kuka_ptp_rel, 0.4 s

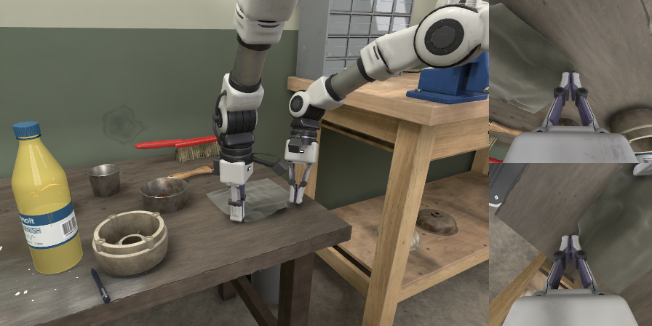R joints 88 -20 33 19 -65 -125, 629 25 21, -24 24 -94, 71 71 0, 2. L joints 105 -8 74 4 -30 -131, 625 183 19, 0 0 -100, -71 70 0, 2. Torso joints 568. Camera 58 449 386, 83 -41 -37, -44 -90 0

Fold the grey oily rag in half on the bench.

R: PTP_REL {A1 0.32, A2 -0.96, A3 1.64, A4 2.17, A5 0.44, A6 -0.41}
R: GRIP(14.1)
L: PTP_REL {A1 0.07, A2 1.73, A3 0.97, A4 -0.71, A5 0.83, A6 -1.11}
L: GRIP(14.4)
